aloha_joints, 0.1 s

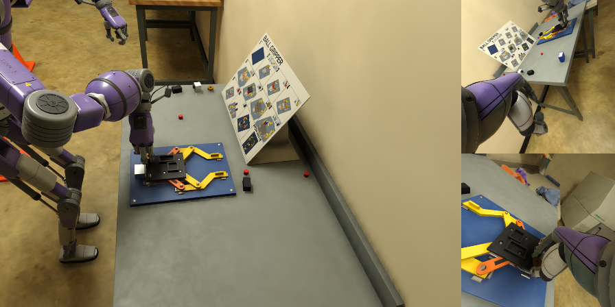R joints 82 51 -83 108 50 -114 149, 423 -302 893, 0 0 -100, -8 -100 0, 17, tips 15 29 124, 24 61 125, 5 62 125, -10 43 56. L joints 111 102 -110 129 94 -41 -26, 326 311 957, -1 0 -100, -70 72 1, 17, tips 17 -25 107, 17 -69 108, 6 -44 74, -10 -40 66. Torso joints 475. Base. Camera 454 -982 1575, 23 68 -70, 97 -22 10
[1.937, 1.783, -1.925, 2.250, 1.635, -0.711, -0.457, 0.17, 0.017, -0.025, 0.107, 0.017, -0.069, 0.108, 0.006, -0.044, 0.074, -0.010, -0.040, 0.066, 1.424, 0.898, -1.443, 1.887, 0.872, -1.985, 2.609, 0.18, 0.015, 0.029, 0.124, 0.024, 0.061, 0.125, 0.005, 0.062, 0.125, -0.010, 0.043, 0.056, 0.475, 0.000, 0.000, 0.000]

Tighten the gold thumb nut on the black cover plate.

[1.938, 1.783, -1.925, 2.250, 1.635, -0.711, -0.457, 0.17, 0.018, -0.024, 0.106, 0.017, -0.069, 0.108, 0.006, -0.044, 0.075, -0.010, -0.041, 0.065, 1.423, 0.897, -1.444, 1.884, 0.870, -1.982, 2.606, 0.17, 0.014, 0.028, 0.124, 0.024, 0.061, 0.126, 0.005, 0.062, 0.125, -0.010, 0.042, 0.056, 0.475, 0.000, 0.000, 0.000]
